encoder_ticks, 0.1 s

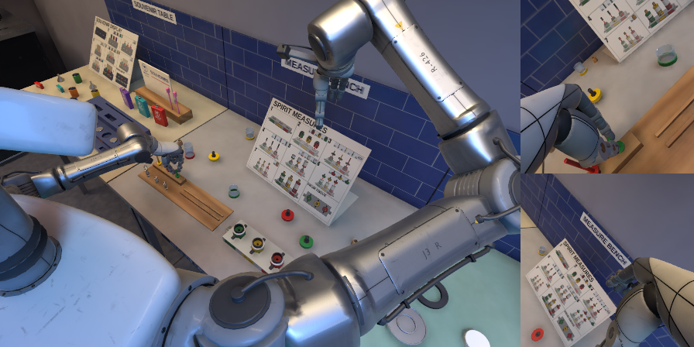R joints 77 63 -36 105 -109 99 -129, 600 -205 500, 0 0 -100, 100 0 0, 104, tips 9 -10 133, 25 112 135, 7 113 135, -11 113 131. L joints 25 47 -34 98 48 -54 7, 656 306 63, 0 0 -100, -86 50 0, 0, tips 17 -40 134, 18 -58 136, 7 -47 77, -11 -43 69. Torso joints 870. Base. Camera -2 -281 892, 65 24 -72, 36 -93 1
2920,2769,1639,3244,803,3176,576,104,9,-10,133,25,112,135,7,113,135,-11,113,131,2330,2584,1656,3161,2594,1428,2130,0,17,-40,134,18,-58,136,7,-47,77,-11,-43,69,870,0,0,2048

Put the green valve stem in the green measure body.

2920,2769,1639,3244,803,3176,576,104,9,-10,133,25,112,135,7,113,135,-11,113,131,2333,2590,1659,3172,2598,1419,2136,0,17,-44,134,19,-54,135,7,-47,76,-11,-44,67,870,0,0,2048
